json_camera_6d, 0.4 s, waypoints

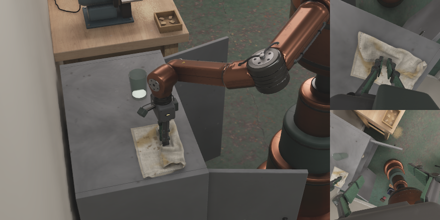R 188 -568 1907, 3 75 66, 53 -57 62, 138. L -3 101 1772, 3 75 66, 32 62 -72, 15. Camera 2177, -3 -75 -67
{"right": {"position": [0.188, -0.568, 1.907], "rotation": [-0.848, -0.335, 0.410, 0.529, -0.574, 0.625], "gripper": 0.138}, "left": {"position": [-0.003, 0.101, 1.772], "rotation": [0.946, -0.236, 0.223, 0.324, 0.619, -0.716], "gripper": 0.015}}

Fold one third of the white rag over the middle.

{"right": {"position": [0.187, -0.568, 1.907], "rotation": [-0.849, -0.335, 0.410, 0.528, -0.575, 0.625], "gripper": 0.138}, "left": {"position": [0.001, 0.110, 1.766], "rotation": [0.946, -0.243, 0.216, 0.322, 0.614, -0.720], "gripper": 0.034}}
